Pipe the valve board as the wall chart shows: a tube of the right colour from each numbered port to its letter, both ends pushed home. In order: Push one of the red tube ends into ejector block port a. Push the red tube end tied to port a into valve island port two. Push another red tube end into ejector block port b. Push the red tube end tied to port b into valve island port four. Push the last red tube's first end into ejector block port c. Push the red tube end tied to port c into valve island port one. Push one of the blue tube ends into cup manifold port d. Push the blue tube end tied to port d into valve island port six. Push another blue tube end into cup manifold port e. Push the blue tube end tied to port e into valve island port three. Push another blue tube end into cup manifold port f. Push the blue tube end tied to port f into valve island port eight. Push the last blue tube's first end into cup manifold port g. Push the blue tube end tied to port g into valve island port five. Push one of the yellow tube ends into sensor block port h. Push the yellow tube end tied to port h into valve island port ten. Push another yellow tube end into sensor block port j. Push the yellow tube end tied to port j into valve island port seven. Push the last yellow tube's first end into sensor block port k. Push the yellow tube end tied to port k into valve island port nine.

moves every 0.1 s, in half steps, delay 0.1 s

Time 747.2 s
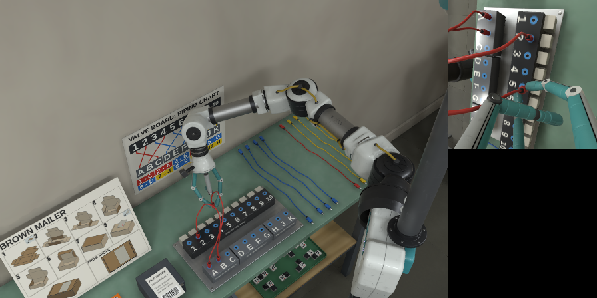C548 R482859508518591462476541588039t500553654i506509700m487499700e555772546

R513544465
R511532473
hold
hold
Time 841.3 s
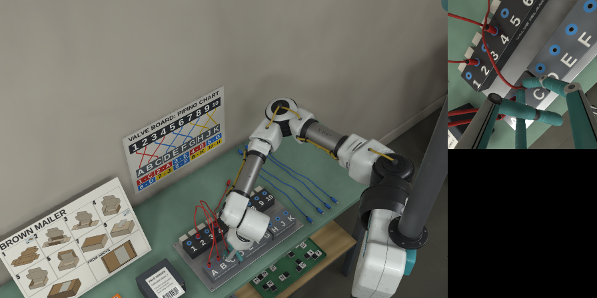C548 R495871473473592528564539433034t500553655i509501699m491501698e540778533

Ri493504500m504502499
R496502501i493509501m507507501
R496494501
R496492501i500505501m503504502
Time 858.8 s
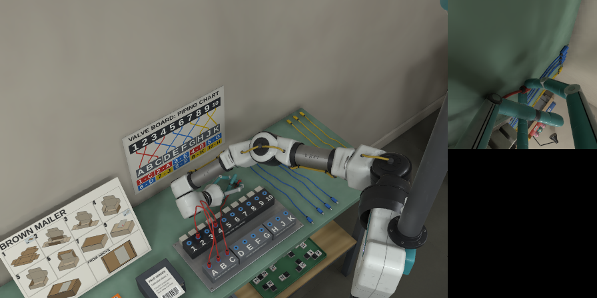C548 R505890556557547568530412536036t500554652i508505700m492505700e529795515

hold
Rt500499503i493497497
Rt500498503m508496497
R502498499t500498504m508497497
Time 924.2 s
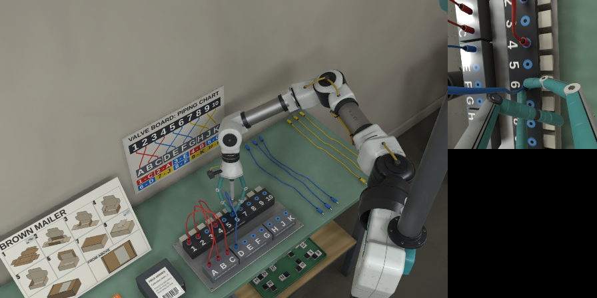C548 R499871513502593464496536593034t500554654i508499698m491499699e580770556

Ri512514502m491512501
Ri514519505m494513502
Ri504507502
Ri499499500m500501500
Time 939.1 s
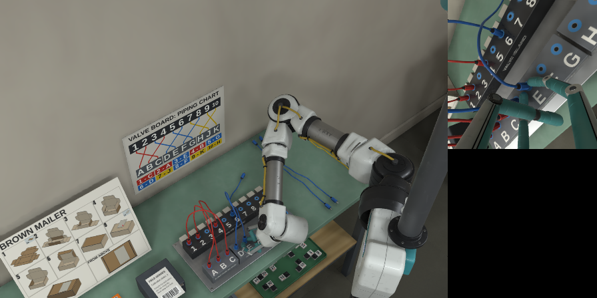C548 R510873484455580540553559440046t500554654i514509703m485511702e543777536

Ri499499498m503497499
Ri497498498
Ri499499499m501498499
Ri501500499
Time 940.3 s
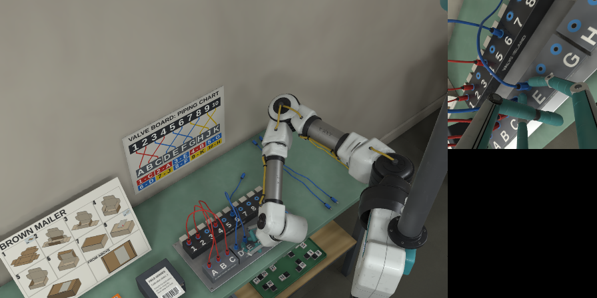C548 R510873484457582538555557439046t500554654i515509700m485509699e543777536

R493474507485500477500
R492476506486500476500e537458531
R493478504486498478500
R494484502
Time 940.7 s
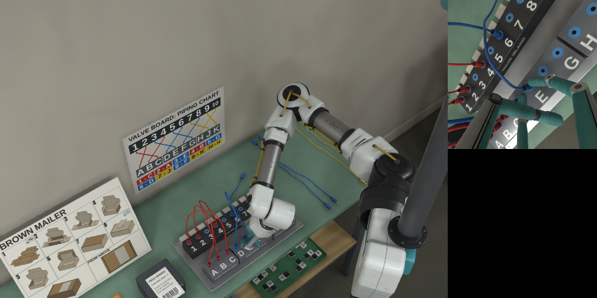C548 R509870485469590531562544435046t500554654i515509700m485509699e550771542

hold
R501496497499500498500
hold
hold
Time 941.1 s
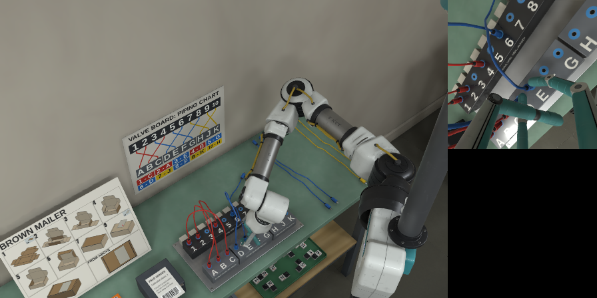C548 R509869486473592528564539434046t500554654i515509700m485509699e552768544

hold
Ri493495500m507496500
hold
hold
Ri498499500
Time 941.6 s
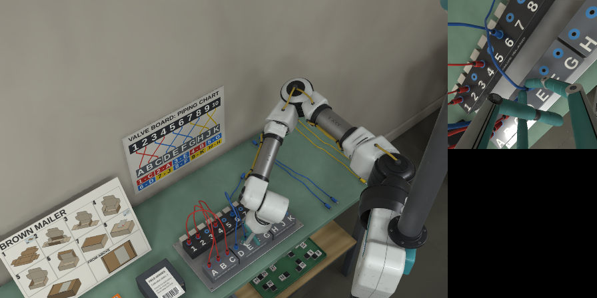C548 R509869486473592528564539434037t500554654i509505700m491505700e552768544

Ri498500500m502499500
Ri497500499m504498500
Ri495500499m505498499
Ri494499498m506498499
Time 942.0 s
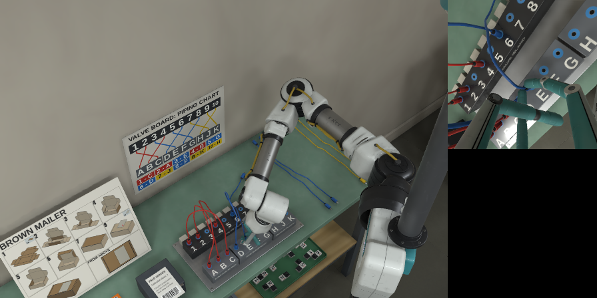C548 R509869486473592528564539434036t500554654i509504700m491504700e552768544

Ri493499498m507498498
Ri492499497m508498497
Rm509498496
Ri490500496m510498495
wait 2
R502500496
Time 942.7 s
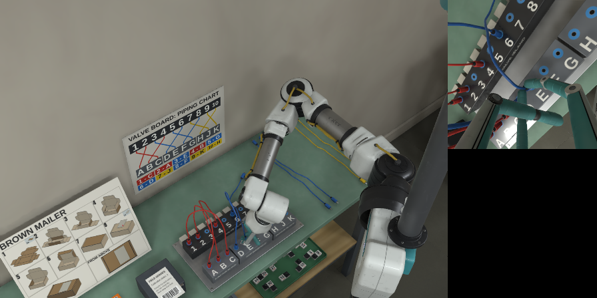C548 R509869486473592528564539434036t500554654i509505699m491504699e552768544

R501504494
R501506494
R501508494
R501508494i498501501m502502501
R502508496i496502501m503504502
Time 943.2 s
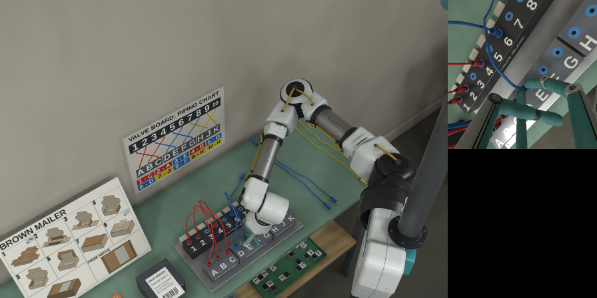C548 R509869485473592528564539434035t500554654i509503699m491502699e552768543

R502508496i495504502m504506503
R502510496i494506502m506508502
R502512496i493509501m507510501
R502514499i493511500m508511499
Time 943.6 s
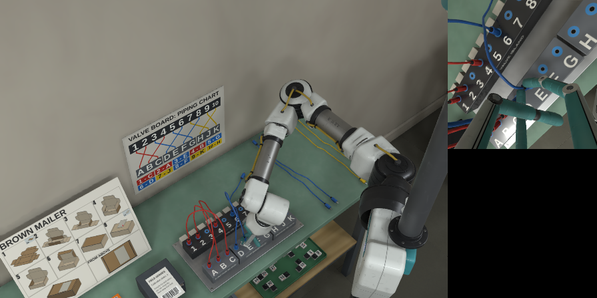C548 R509870485473592528564539434035t500554654i508502700m491503701e551769543

R502514499
hold
R503512498
hold
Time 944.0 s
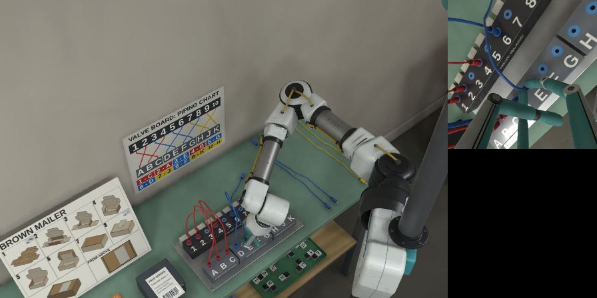C548 R509870485472592528564539434036t500554654i509505701m492506700e551769543

hold
R503512498i510506500m487507500
Ri512507500m489507499
Ri513508500m489507499
Rm495502500
Ri499499499m500499500
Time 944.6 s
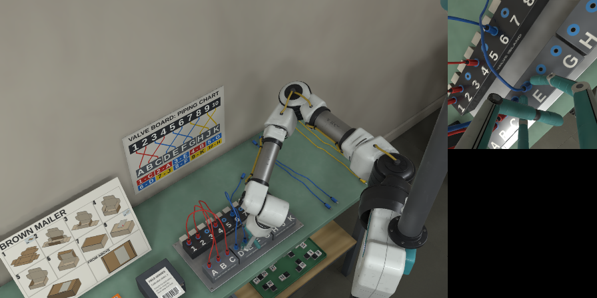C548 R509872485473592528564539434054t500554654i521512700m481513699e551770543

Ri496498500m502497501
Ri496498500m503497500
hold
hold
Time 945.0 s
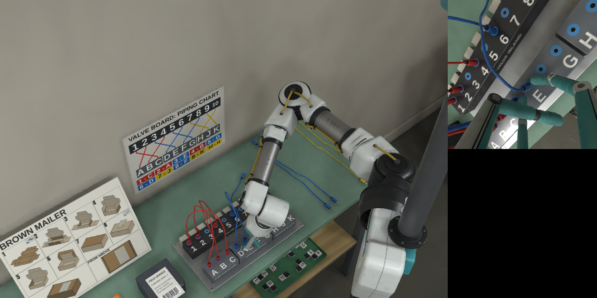C548 R509872485473592528564539434050t500554654i518510700m482511700e551770543

R512480485
R524460475502500499500
R534430461503502491500e480466487
R536408464503500483500e483448485
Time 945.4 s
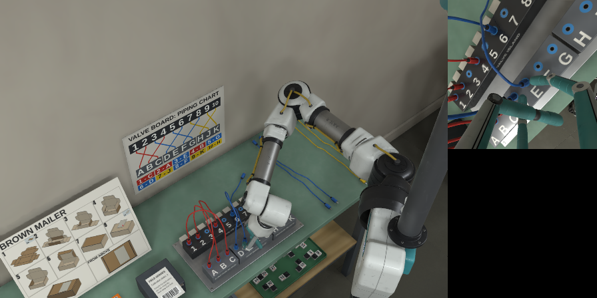C548 R512867482474592528564538434050t500554654i518510700m483510700e549768542

R524386496498486475500
R510378541492468474500
R492398589485448484500
R482428618481436496500
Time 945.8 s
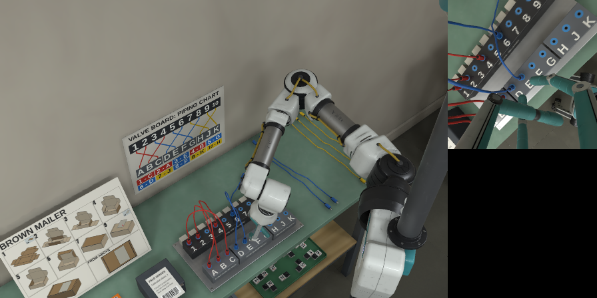C548 R515850483483595525575529440050t500554654i518510700m483510700e554759544

R472462629479432490500
R470482625479432476500
R466496616484434458500
R466504604489436447500
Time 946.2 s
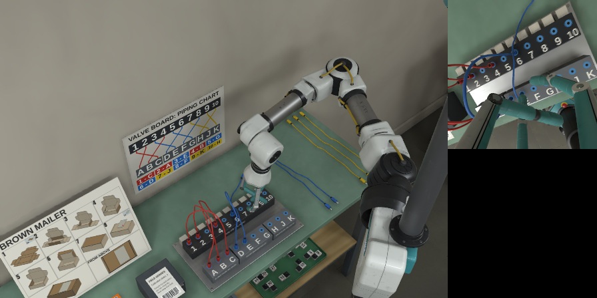C548 R511844506489599504596511475050t500554654i518510700m483510700e587759558

R470510596495436441500
R476516590498438439500e405498472
R480522590503440440500e391496462
R482528589511442440500
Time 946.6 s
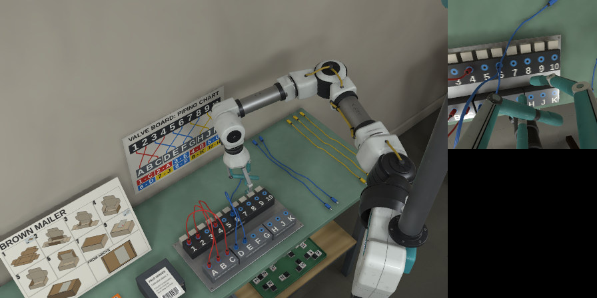C548 R509847523523597503597476510050t500554654i518510700m483510700e572759553

R486534588516442441500
R489542589521442441500
R493550591526442442500
R496560592531442446500
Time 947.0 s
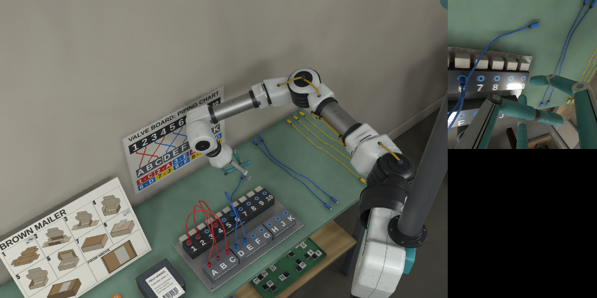C548 R508853540551583524575444536050t500554654i518510700m483510700e552762543

R501574588535444451500
R505586583535446458500
R506592570532454465500
R506594556527464472500
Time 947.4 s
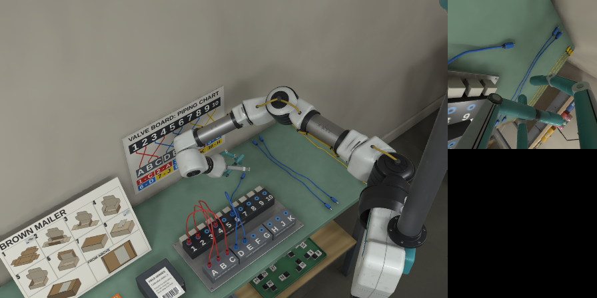C548 R509863555559563551547422541050t500554654i518510700m483510700e541768535

R505590540521474481500
R503580527515484490500
R504566517510490493500
R504550509
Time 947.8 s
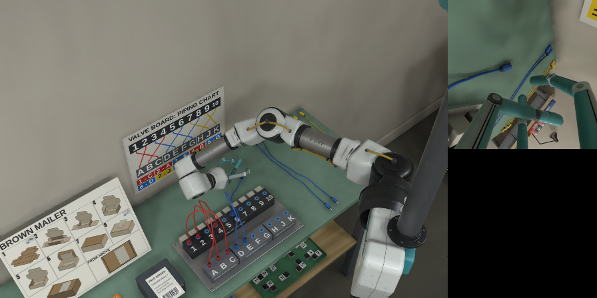C548 R509879563558548566531412537050t500554654i518510700m483510700e533783525

R502530503503496498500
hold
R502502499501498502500
hold
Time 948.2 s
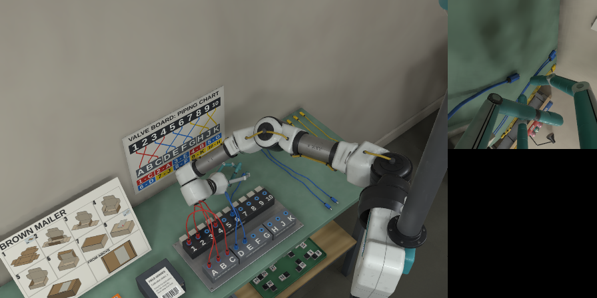C548 R509883564557547568530412536050t500554654i518510700m483510700e532787523

hold
hold
R500504493
R498512489500498500500
R497520488
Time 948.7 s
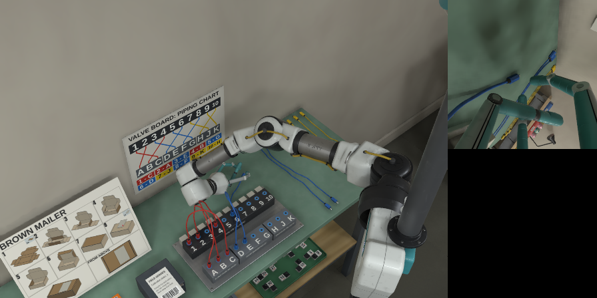C548 R509883564557547568530412536050t500554654i518510700m483510700e533787523

R496524491
R502524496
R506522501
R507516503
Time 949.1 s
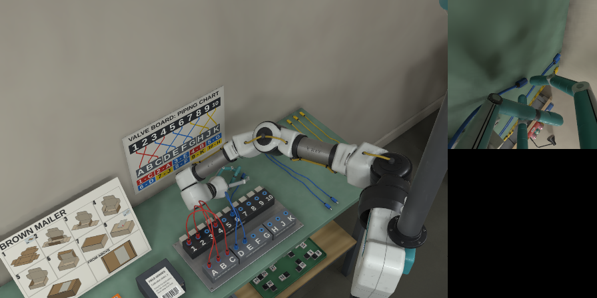C548 R508887563556547568530412536050t500554654i518510700m483510700e532790521

R507512503
hold
R503502501
hold
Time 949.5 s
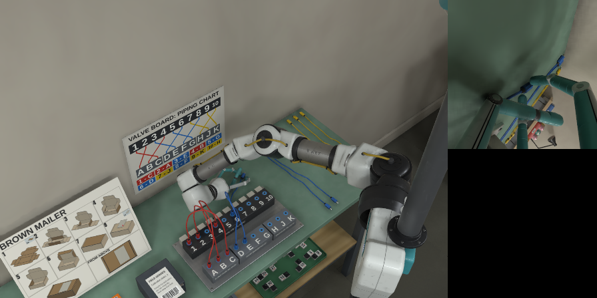C548 R509890564556547568530412536050t500554654i518510700m483510700e532792520

Rt500499501
Rt500498501
Rt500497502
Rt500496502i495497501m505497501
Ri495497500
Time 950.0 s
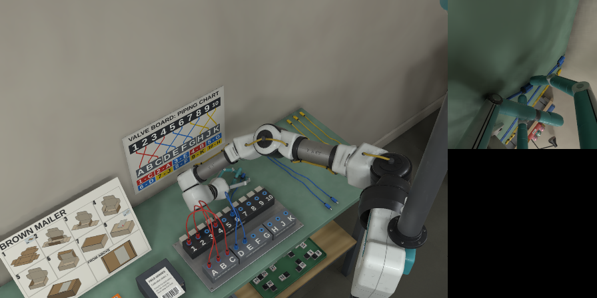C548 R509890564556548568530412537050t500554654i518510700m483510700e532792521

Rt500497502i494497500m506497500
Ri493496499m506496499
Rt500499503m505497499
Ri493496498m508495498
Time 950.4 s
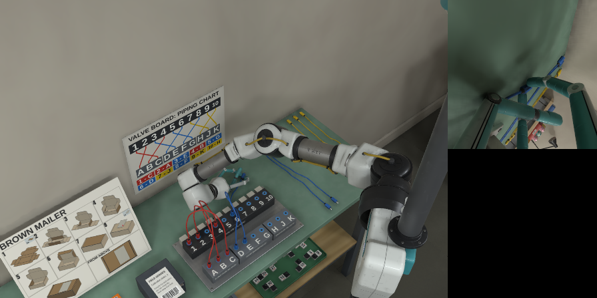C548 R509890564556548568530412537040t500552654i512506701m488506701e532792521

Rt500501502i491496497m509496497
Rt500502500i490495497m510495497
Rt500503497i490495496m511495496
Rt500501497i490495496
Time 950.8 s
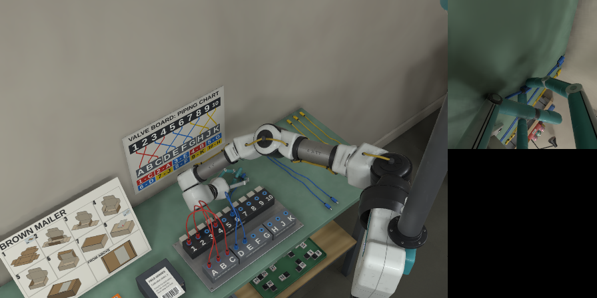C548 R509890564556547568530412537039t500553657i511506701m489506701e532792521

Rm511496496
hold
hold
R501482497498500501500t500499501
R501460497497502502500t500498502i491496497
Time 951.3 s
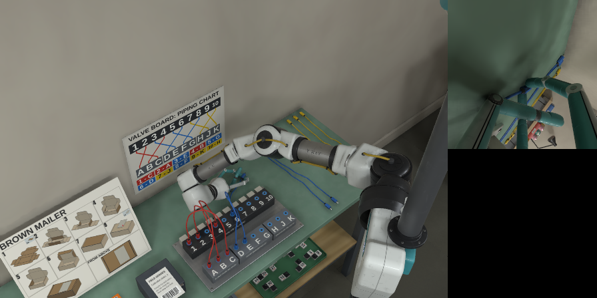C548 R509890564556547568530412536040t500554653i511506700m489506700e532792520

R500432500496504505500t500498501m510497497
R506412501494504506500i491499497m507500498
R512394504493502507500t500501499m506500498
R519384504490496507500
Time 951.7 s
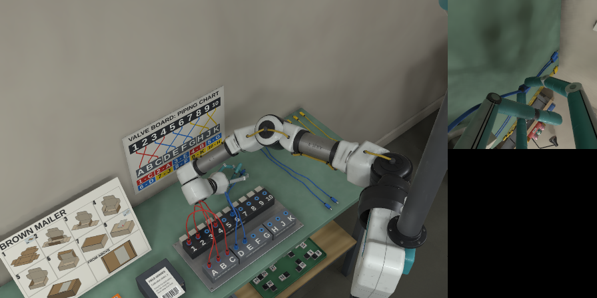C548 R509882564556550567532413538037t500552655i511504700m490504700e534784526

R533380500492484506500
R544380495493472504500
R556384487498460501500
R559386477502454499500
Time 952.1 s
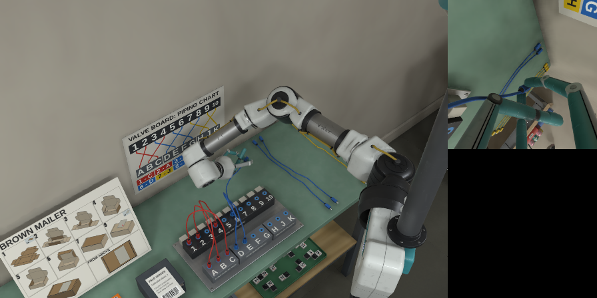C548 R514861565546556569531417546038t500554654i511504700m489505700e548761540

R557390467505452497500
R549390458505454497500
R532388450505462497500
R514388445503472498500
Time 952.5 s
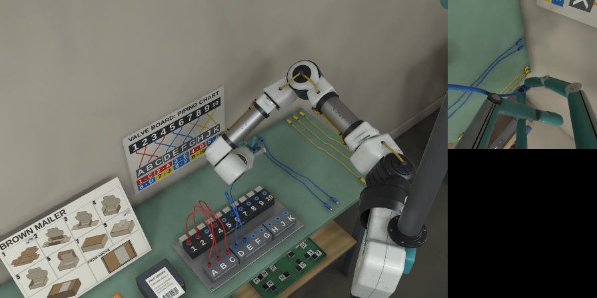C548 R522842561525554580517416551038t500554654i511504700m489505700e561746546

R498390439503482498500
R487392437501488497500
R479398432501492497500
R476400427502494499500
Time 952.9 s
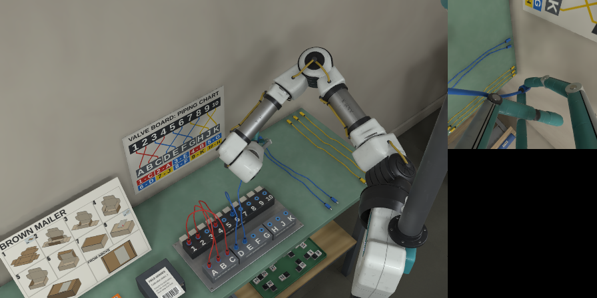C548 R521826552516553583510415552038t500554654i511504700m489505700e563739544

R471408421502494499500e474430453
R468412416500490500500e470412433
R460420411500484500500e469408424
R456426409500478500500e474426431
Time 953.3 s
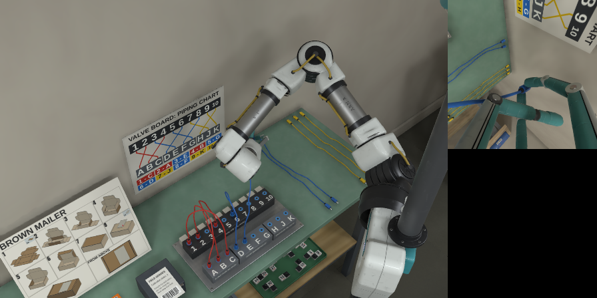C548 R515808538511553584507415553038t500554654i511504700m489505700e557723533

R450438411500472500500e476452446
R444446412500466500500e480472463
R438458414497456499500
R435466416494450499500
